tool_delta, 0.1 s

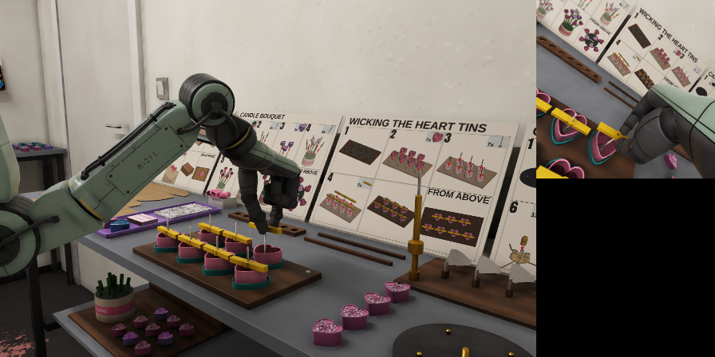R 1 234 805, 6 100 4, 76 -7 65, 0, tips 19 43 148, 21 69 150, 8 54 76, -13 52 67. Base. Camera 329, 0 19 98, 100 0 0

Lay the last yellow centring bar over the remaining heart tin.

R501499504500500502500t501508498i501492498m500500500r500500500 B500500500
